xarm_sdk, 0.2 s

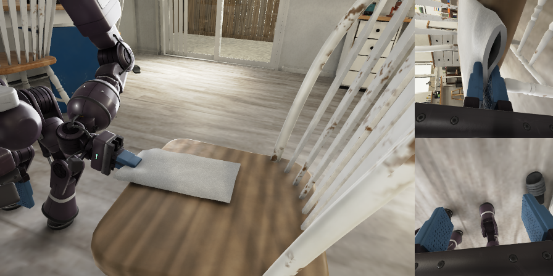R 546 -220 533, 0 0 -100, 0 -100 0, 94. L 580 84 456, 96 10 -27, -27 -3 -96, 7. Camera 932 -378 836, -29 83 -47, 94 35 5
right.set_servo_cartesian([546.2, -219.8, 533.1, -179.9, 0.1, -0.1])
right.set_gripper_position(850)
left.set_servo_cartesian([579.8, 84.1, 455.7, -105.5, -0.3, -83.8])
left.set_gripper_position(64)

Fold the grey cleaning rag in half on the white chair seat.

right.set_servo_cartesian([546.3, -219.9, 532.8, -179.9, 0.1, -0.1])
left.set_servo_cartesian([580.7, 84.6, 454.8, -106.1, -0.1, -83.7])
left.set_gripper_position(0)
